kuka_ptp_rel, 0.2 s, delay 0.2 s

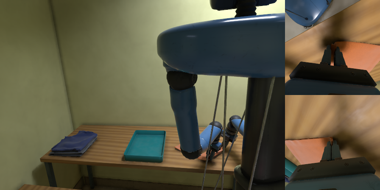R joints 11 -1 94 13 -81 -136, 473 -239 26, 24 19 -95, -79 -54 -30, 6. L joints -50 7 87 -8 -92 -6, 366 -73 35, 13 7 -99, 81 56 15, 15. Torso joints 744. Base. Camera -578 458 746, 96 -12 -25, -14 -99 -7

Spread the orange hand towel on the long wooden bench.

R: PTP_REL {A1 -0.95, A2 0.98, A3 1.17, A4 -0.75, A5 -2.64, A6 1.49}
R: GRIP(5.6)
L: PTP_REL {A1 -0.08, A2 -0.08, A3 1.57, A4 -1.52, A5 -1.19, A6 -0.32}
L: GRIP(7.8)
